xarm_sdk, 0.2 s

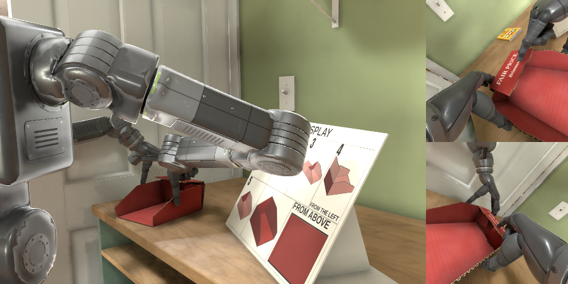R 476 -184 939, 45 11 -88, 86 22 47, 62, tips 18 -8 123, 16 95 126, 6 44 74, -10 40 66, -22 39 59. L 584 -85 923, -4 -12 -99, -49 87 -8, 96, tips 14 13 123, 21 -107 124, 4 -106 125, -12 -107 122, -28 -104 102. Base. Camera -574 -578 1202, 96 27 -13, 27 -96 -3
right.set_servo_cartesian([476.1, -183.7, 938.9, 152.2, 0.2, 104.5])
right.set_gripper_position(551)
right.move_thumb(17.7, -8.1, 122.8)
right.move_index(15.7, 94.7, 126.3)
right.move_middle(6.2, 43.7, 74.1)
right.move_ring(-9.6, 39.7, 65.8)
right.move_little(-21.5, 38.9, 59.4)
left.set_servo_cartesian([584.4, -84.9, 922.8, -175.2, -5.4, -151.2])
left.set_gripper_position(850)
left.move_thumb(14.0, 12.6, 122.8)
left.move_index(20.9, -106.6, 123.9)
left.move_middle(4.1, -106.1, 125.2)
left.move_ring(-12.4, -107.0, 121.7)
left.move_little(-27.6, -104.4, 102.2)
base.move(0.0, 0.0, 0.0)

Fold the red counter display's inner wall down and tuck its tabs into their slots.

right.set_servo_cartesian([476.7, -184.1, 937.1, 152.6, 0.3, 104.2])
right.set_gripper_position(530)
right.move_thumb(18.7, -8.0, 123.0)
right.move_index(15.2, 91.2, 126.9)
right.move_middle(6.2, 43.7, 74.2)
right.move_little(-21.1, 39.1, 58.8)
left.set_servo_cartesian([565.8, -96.8, 921.5, -175.3, -5.4, -149.7])
left.move_thumb(15.0, 12.1, 123.1)
left.move_index(21.2, -106.3, 124.2)
left.move_middle(4.0, -106.0, 125.4)
left.move_ring(-12.4, -107.2, 121.7)
left.move_little(-28.0, -104.0, 102.2)
base.move(0.1, 0.1, 0.0)
